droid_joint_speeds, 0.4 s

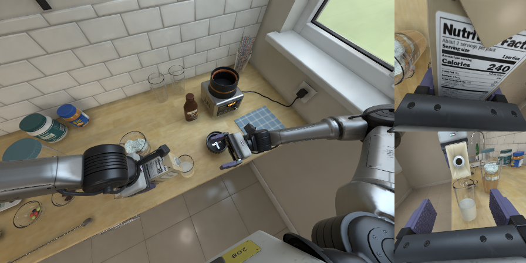R joints 74 73 -113 133 -155 -32 30, 322 -155 165, 10 99 6, 99 -10 0, 94. L joints 127 28 -128 136 -79 49 4, 339 98 186, 0 -9 -100, -100 0 0, 59. Torso joints 481. Camera 218 -26 621, 42 -18 -89, -40 -91 0

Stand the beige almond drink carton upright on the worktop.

[0.00, 0.00, 0.00, 0.00, 0.00, 0.00, 0.00, 0.00, -0.18, 0.19, 0.04, 0.03, -0.22, -0.18, 0.01, 0.48, 0.000]
